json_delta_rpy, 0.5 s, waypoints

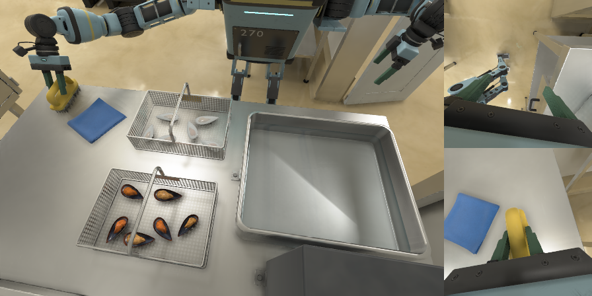R 494 -729 960, 57 4 -82, 7 -100 0, 31. L 265 419 995, -4 -22 -98, 98 -19 0, 110. Camera 987 -37 1514, -52 -9 -85, -15 99 -1

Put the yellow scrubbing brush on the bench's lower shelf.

{"right": {"position": {"x": -1.7, "y": 0.3, "z": 27.7}, "grip": 0.00}}
